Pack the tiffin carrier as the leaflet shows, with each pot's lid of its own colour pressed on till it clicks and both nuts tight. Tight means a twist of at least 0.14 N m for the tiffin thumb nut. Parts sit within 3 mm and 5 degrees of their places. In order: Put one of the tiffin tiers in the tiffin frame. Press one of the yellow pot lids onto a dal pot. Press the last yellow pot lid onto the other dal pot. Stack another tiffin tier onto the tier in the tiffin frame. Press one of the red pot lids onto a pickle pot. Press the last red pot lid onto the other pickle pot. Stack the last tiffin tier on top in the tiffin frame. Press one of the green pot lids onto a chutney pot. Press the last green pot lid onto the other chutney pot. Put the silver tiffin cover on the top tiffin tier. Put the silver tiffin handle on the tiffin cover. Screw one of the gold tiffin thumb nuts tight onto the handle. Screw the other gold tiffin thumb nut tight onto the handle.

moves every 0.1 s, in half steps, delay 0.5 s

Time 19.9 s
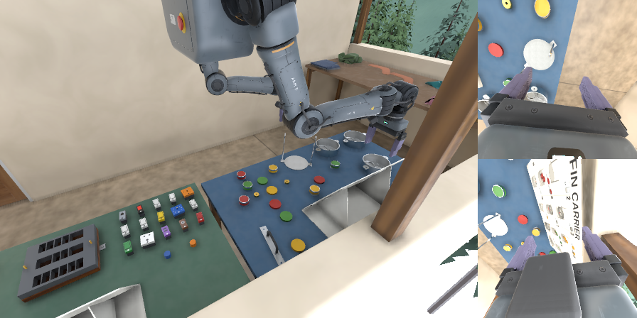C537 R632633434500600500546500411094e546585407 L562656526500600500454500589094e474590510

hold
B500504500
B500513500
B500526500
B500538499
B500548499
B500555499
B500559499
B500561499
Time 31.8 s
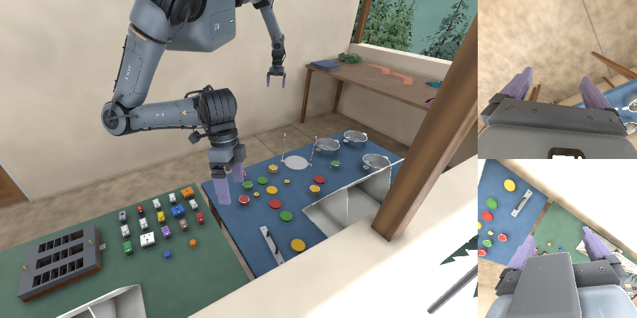C537 R493609356511597478467482407094e415579405 L563648646500600500595500470094e530517611

B519495428
B520495425
B520494424
B520494425
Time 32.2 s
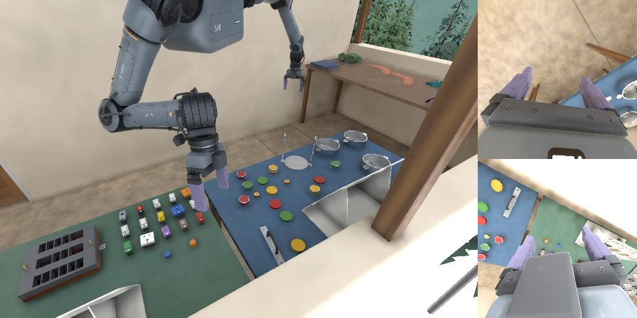C537 R477609350507597476452482414094e408579411 L596648623500600500589500454094e559517593

B520494427
B519495430
B517496436
B515496443
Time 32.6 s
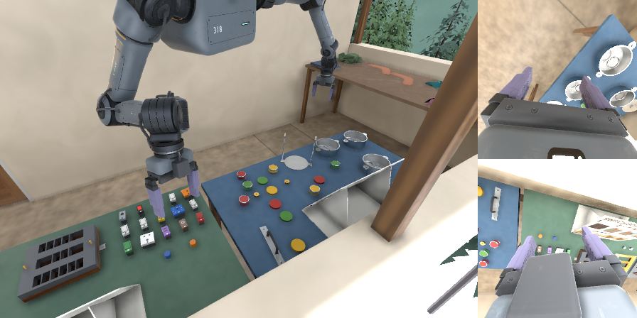C537 R455609345501597475433483428094e402579421 L634648584500600500576500435094e591517564

B513496451
B511497460
B508498470
B505499481
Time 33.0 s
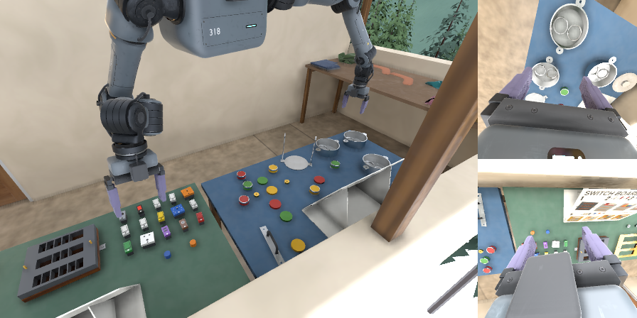C537 R436609346497597476420482442094e399579429 L658648545500600500562500421094e609517538

B502500492
hold
hold
hold
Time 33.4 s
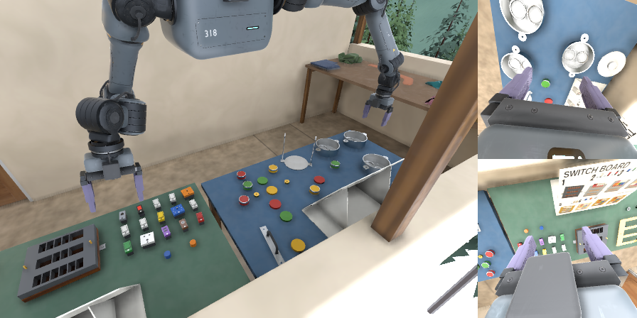C537 R422609348493597476413482454094e398579437 L670648514500600500550500413094e622517511

hold
R500502500 L500502500
R500510500e500510500 L500510500e500510500
R500522500e500524500 L500522500e500522500
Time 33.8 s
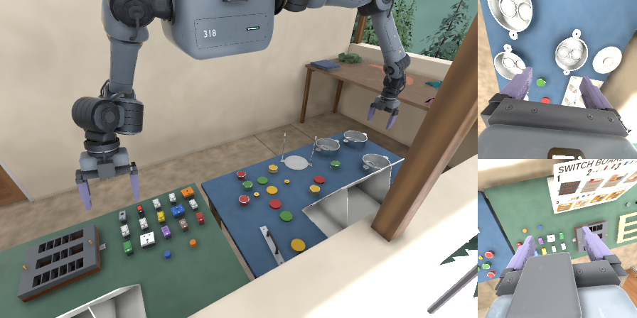C537 R420609349492597477412482456094e397579439 L672648509500600500548500412094e624517505

R500534500e499536498 L500534500e498534501
R500542500e501542502 L500544500e500544497
R500552500e508544503 L500552503e502550493
R500550500e508542503 L500550500e502548493
R500540500e501540502 L500540500e502540499
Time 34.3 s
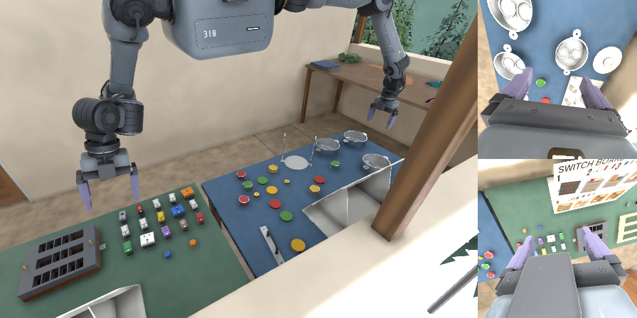C537 R420610349492597477412482456094e397580439 L672649509500600500548500412094e624518505

R500540500e500540500 L500540500e500540500
R500538500e499540498 L500538500e498538501
R500538500e499540498 L500538500e498538501
R500540500e500540500 L500540500e500540500
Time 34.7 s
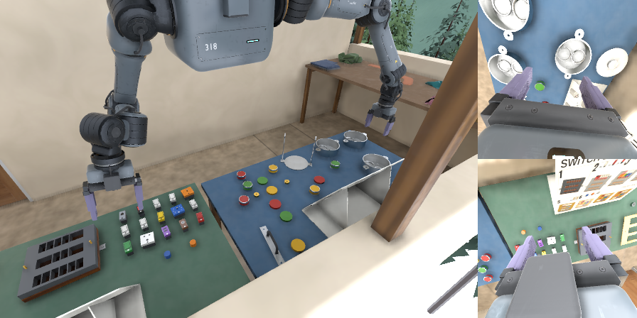C537 R420621349492597477412482456094e399591440 L672660510500600500548500412094e624530504

R500540500e500540500 L498540501e500540500
R500538500e497540500 L500538500e498538501
R500540500e497540500 L500540500e498540501
R500542500e501540502 L500542500e500542500
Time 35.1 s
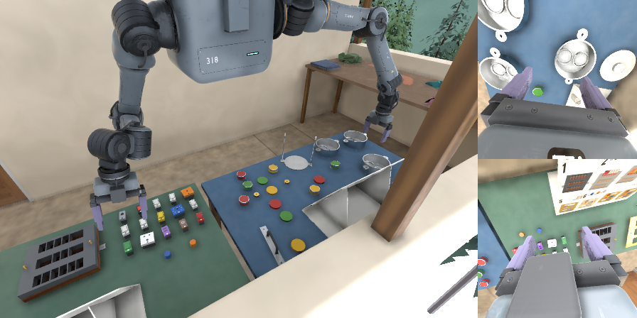C537 R420629349492597477412482456094e399598440 L672668509500600500548500412094e624537504

R500540500e501540502 L500540500e502540499
R500538500e500540500 L502538499e500538500
R500534500e493538498 L500534500e500536506
R500524500e488532495 L500524503e496526511
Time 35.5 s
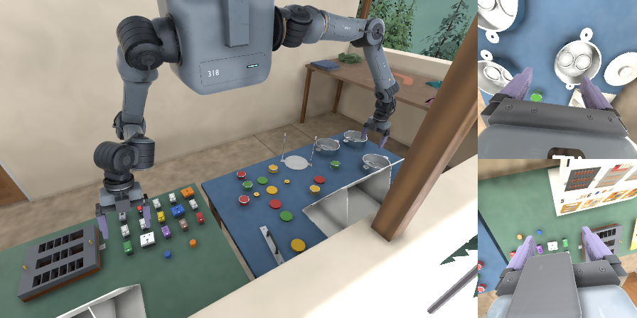C537 R420638349492597477412482456094e399607439 L672677509500600500548500412094e624546504

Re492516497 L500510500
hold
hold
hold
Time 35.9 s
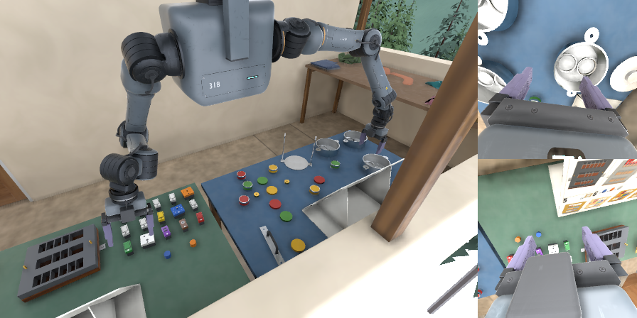C537 R420648349492597477412482456094e398618439 L672687509500600500548500412094e624557504

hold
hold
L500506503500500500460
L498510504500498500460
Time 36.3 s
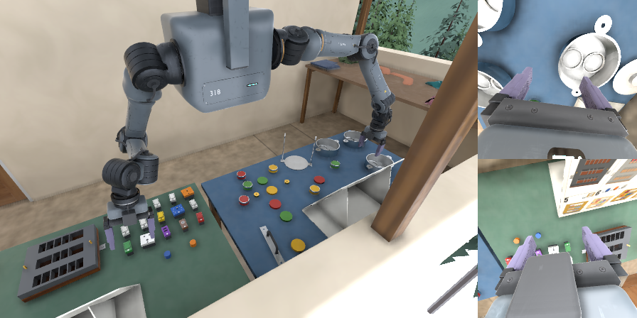C537 R420650349492597477412482456094e397620439 L672689509500600500548500412094e624558506

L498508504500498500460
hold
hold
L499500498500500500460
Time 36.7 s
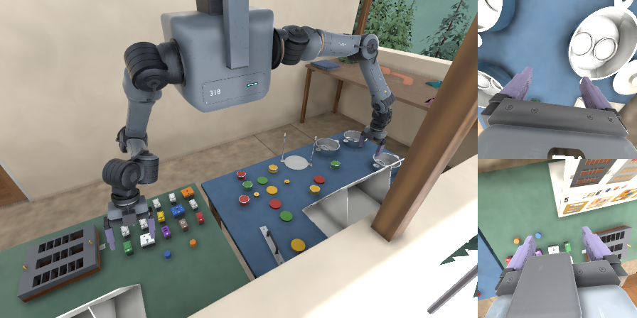C537 R420650349492597477412482456094e397620439 L672689509500600500548500412094e624558505

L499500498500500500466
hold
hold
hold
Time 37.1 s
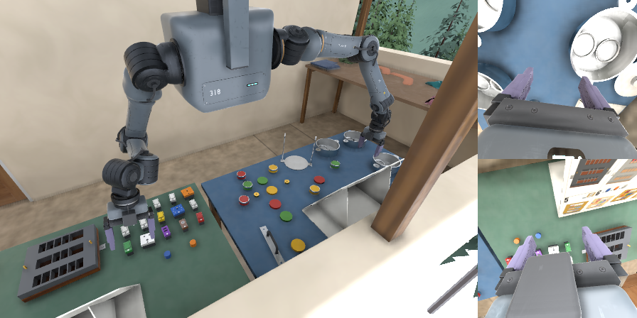C537 R420650349492597477412482456094e397620439 L671691510500600500549500413075e624559504

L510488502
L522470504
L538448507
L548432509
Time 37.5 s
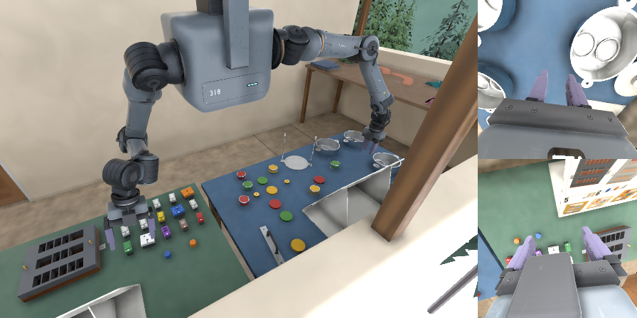C537 R420650349492597477412482456094e397620439 L671691510500600500549500413034e624559505

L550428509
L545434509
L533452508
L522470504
